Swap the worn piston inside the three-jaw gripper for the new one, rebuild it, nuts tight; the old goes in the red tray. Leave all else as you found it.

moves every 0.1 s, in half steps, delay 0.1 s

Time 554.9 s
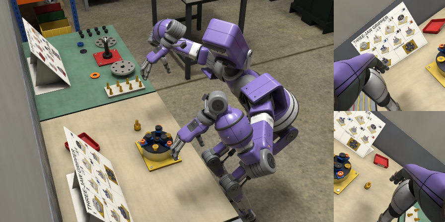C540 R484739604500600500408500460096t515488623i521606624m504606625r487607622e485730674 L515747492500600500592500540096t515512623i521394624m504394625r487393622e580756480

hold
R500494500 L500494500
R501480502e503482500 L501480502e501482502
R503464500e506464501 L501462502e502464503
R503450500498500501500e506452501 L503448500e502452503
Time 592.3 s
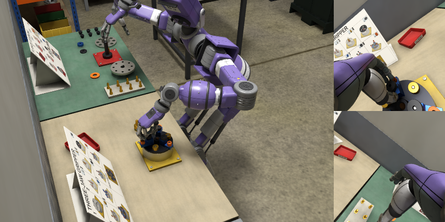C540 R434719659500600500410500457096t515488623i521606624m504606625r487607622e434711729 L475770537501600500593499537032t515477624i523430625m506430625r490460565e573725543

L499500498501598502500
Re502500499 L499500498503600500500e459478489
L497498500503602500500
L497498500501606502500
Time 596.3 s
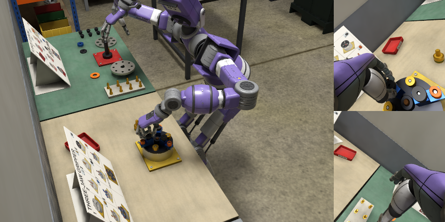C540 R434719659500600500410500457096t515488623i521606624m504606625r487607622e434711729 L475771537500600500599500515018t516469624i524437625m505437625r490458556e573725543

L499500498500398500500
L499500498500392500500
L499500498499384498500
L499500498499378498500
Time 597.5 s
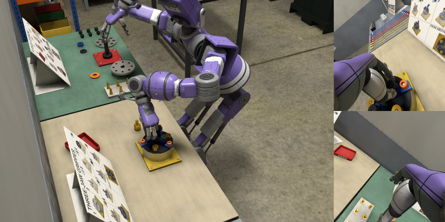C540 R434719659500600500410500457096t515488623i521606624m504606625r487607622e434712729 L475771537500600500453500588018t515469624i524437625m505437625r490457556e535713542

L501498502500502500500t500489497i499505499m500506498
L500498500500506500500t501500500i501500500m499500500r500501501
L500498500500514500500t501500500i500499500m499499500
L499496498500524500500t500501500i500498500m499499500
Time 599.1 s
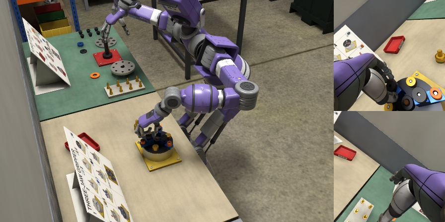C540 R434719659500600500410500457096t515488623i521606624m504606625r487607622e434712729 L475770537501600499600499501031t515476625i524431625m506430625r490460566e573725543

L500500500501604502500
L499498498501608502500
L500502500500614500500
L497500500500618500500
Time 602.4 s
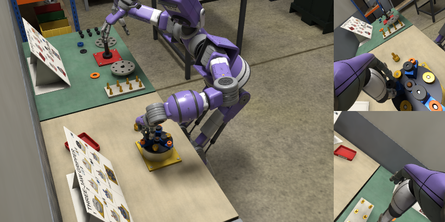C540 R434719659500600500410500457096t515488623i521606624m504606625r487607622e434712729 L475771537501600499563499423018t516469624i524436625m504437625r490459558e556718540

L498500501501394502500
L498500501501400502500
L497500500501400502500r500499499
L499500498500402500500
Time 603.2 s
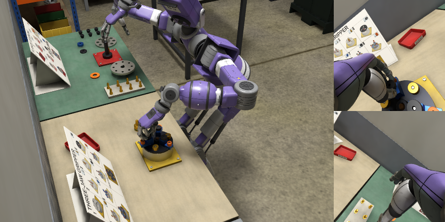C540 R434719659500600500410500457096t515488623i521606624m504606625r487607622e434712729 L475771537500600501585500553018t516469624i524436625m504437625r490457556e572724543

L499498498499380498500
L499498498499378498500
L500498497498410497500e408466499
L502500499498458497500
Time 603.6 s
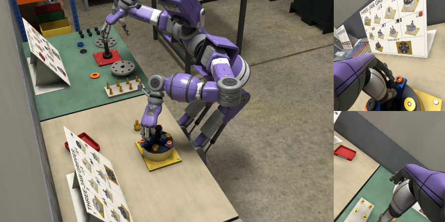C540 R434719659500600500410500457096t515488623i521606624m504606625r487607622e434712729 L475770537498600501519499598018t516469624i524436625m504437625r490457556e553717540

hold
hold
hold
Lt502467485m501516492
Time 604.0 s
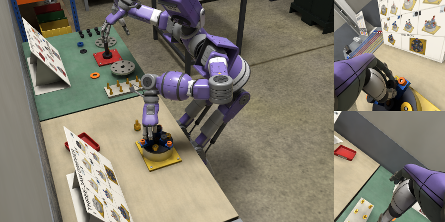C540 R434719659500600500410500457096t515488623i521606624m504606625r487607622e434712729 L475770537499600500500500600017t516469624i524436625m504437625r490457556e548715540

L500498500
L502488499
L506476495500504500500
L522472480500512500500
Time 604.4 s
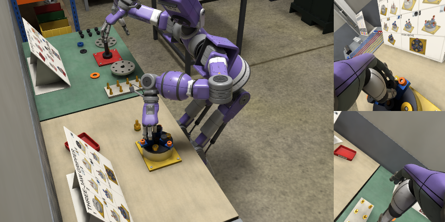C540 R434719659500600500410500457096t515488623i521606624m504606625r487607622e434712729 L475769537500600500500500600018t515469624i524436625m505436625r490457556e548715540

L546474461502522499500
L571482442502534499500
L585494433500546500500
L591508428500554500500
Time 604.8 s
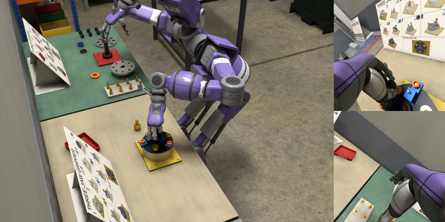C540 R434719659500600500410500457096t515488623i521606624m504606625r487607622e434712729 L484764530500600500515500599018t515469624i524436625m505436625r490457556e562719541

L588526434500556500500
L572560443498558501500
L552592459498556501500
L531610475500552500500
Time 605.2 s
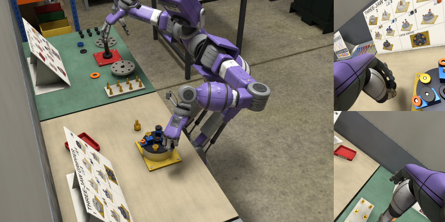C540 R434719659500600500410500457096t515488623i521606624m504606625r487607622e434712729 L501770516500600500552500585018t515469624i524436625m505436625r490457556e588732550

L514612486500544500500i496517494
L507598492500530500500e507504505
L503574498500518500500e497508500
L500546500e496506498
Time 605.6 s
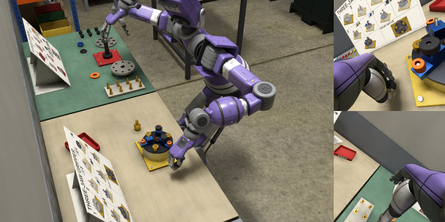C540 R434719659500600500410500457096t515488623i521606624m504606625r487607622e434712729 L506791512500600500575500566018t515469624i523436625m505436625r490457556e594735554

L500526500e499498498
L501512502
L500504500
hold
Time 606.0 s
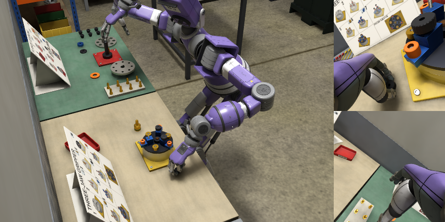C540 R434719659500600500410500457096t515488623i521606624m504606625r487607622e434712729 L506797512500600500578500563018t515469624i523436625m505436625r490457556e594735554

hold
L500500500500500500500
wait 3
Lt503475490i498514495m500513494
L499502498t501491498i499505499m500505499
L499504498t500501500i500499500m500499500
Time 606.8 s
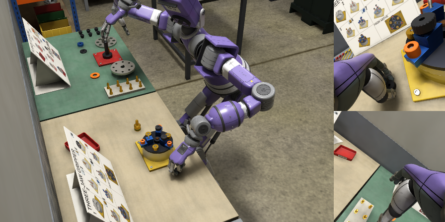C540 R434719659500600500410500457096t515488623i521606624m504606625r487607622e434712729 L506797512500600500578500563018t515469624i523436625m505436625r490457556e594735554

Lt500501500
Lt500501500i500498500m500498500
Lt500501500i500498500m500498500
Lt500506500i500494500m500494500r500501502
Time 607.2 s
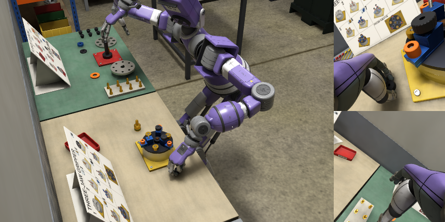C540 R434719659500600500410500457096t515488623i521606624m504606625r487607622e434712729 L506798512500600500578500563023t515472624i523433625m505434625r490457556e594735554

Lt500508500i500492500m501493500r500501505
Lt500506500i500495500m501496500r500501505
Li501499500m501499500r500501506
Lm501500500r500501505
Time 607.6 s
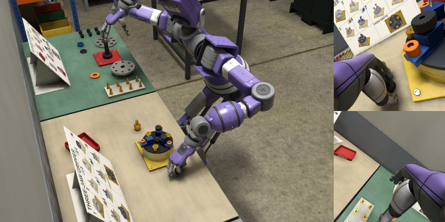C540 R434719659500600500410500457096t515488623i521606624m504606625r487607622e434712729 L506798512500600500578500563037t515479624i523426625m505428625r490458561e594735554

L500498500r500501504
L500494500i500501500
L502484499t500499500
L502474499500506500500r500500501
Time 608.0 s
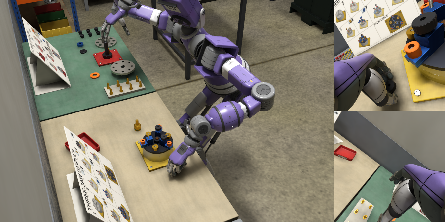C540 R434719659500600500410500457096t515488623i521606624m504606625r487607622e434712729 L506797512500600500578500563036t514479624i524428625m506428625r490460565e594735554

L500462500500534500500
L498452501500564497500
L497448502500582500500
L495448504500592500500
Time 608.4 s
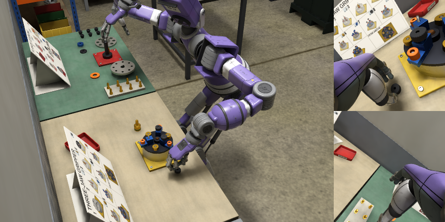C540 R434719659500600500410500457096t515488623i521606624m504606625r487607622e434712729 L506789512501600500593499537035t515478624i524428625m506428625r490460566e594734554

L495452504501596502500
L494450505500606500500
L492450506500612500500
L492452509502612499500
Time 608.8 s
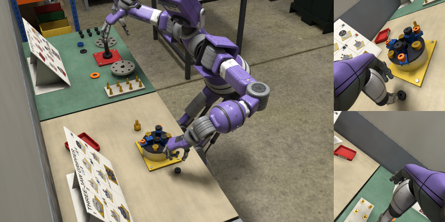C540 R434719659500600500410500457096t515488623i521606624m504606625r487607622e434712729 L505779513500600499595500469035t515478624i524428625m506428625r490460566e586731549

L491454515502614499500
L489458519502612499500e392460473
L487464523500612497500e393460480
L481468528499612498500e400458489
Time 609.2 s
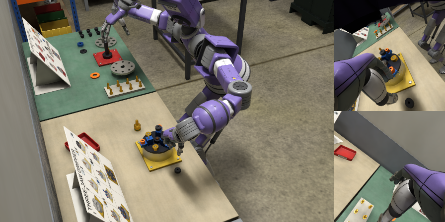C540 R434719659500600500410500457096t515488623i521606624m504606625r487607622e434712729 L503769516499600500543501410035t515478624i524428625m506428625r490460566e567723541

L479478532498610497500
L478486537498612497500e422470501
L476496544499614496500e429458507
L475500545500612497500e439448513
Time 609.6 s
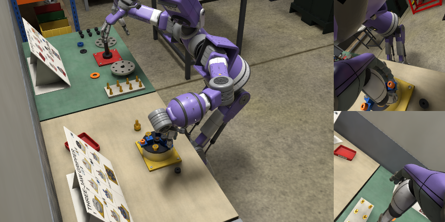C540 R434719659500600500410500457096t515488623i521606624m504606625r487607622e434712729 L499766523499600500466500406035t515478624i524428625m506428625r490460566e549716540

L471502548499610498500e447452514
L471508551499604498500e460472511
L475514543500586500500e471484508
L484522522502548499500e481504502
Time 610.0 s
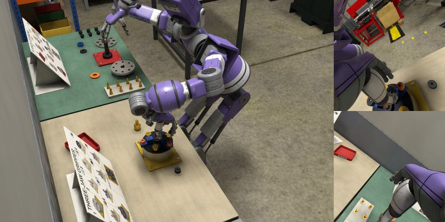C540 R434719659500600500410500457096t515488623i521606624m504606625r487607622e434712729 L493767533500600500410500457035t515478624i524428625m506428625r490460566e538708542

L494524505
L500524500
L502520499
hold
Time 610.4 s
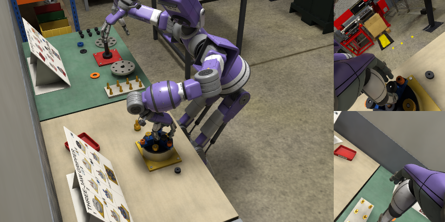C540 R434719659500600500410500457096t515488623i521606624m504606625r487607622e434712729 L492771535500600500405501468035t515478624i524428625m506428625r490460566e536709542

hold
L500500500
hold
Lt500495500i500504500m500505500
hold
Li500504500m500505500
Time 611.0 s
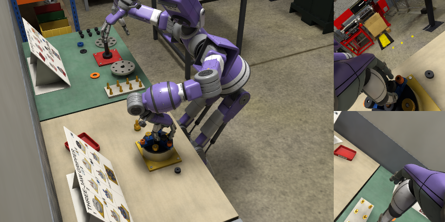C540 R434719659500600500410500457096t515488623i521606624m504606625r487607622e434712729 L492772535500600500405500468031t515476624i524430625m506430625r490460566e536709542

L498500501500498500500t500496500i500504500m500505500
L498500501500494500500t500496500i500504500m500505500
L498500501500488500500t500499500i500504500m500505500
L500500500500482500500t500501500i500504500m500500499
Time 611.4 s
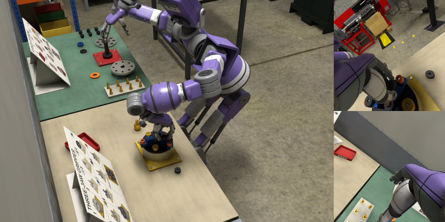C540 R434719659500600500410500457096t515488623i521606624m504606625r487607622e434712729 L491772535500600500406500465023t515472625i524435625m506435626r490460566e535710542

L500500500500474500500t501494499i499502500m500503499
L500500500500452500500t502478493i499507497m499510496r500500498
L500500500498418501500t504465486i498513495m499516493r500500497e521510494
L500500500500392500500t504472490i498512496m499514494
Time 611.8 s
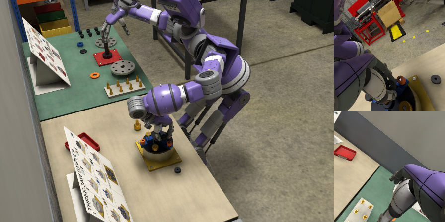C540 R434719659500600500410500457096t515488623i521606624m504606625r487607622e434712729 L491772535500600500419500441020t514471624i524437625m506436625r490460565e536711542

L500498500500384500500t504471488i497514495m500515493r500500497
L500498500501380502500t505468486i497516494m500517492r500500497e581534490
L502498499501380502500t505464483i497518493m500519491
L502500499500378500500r500500497
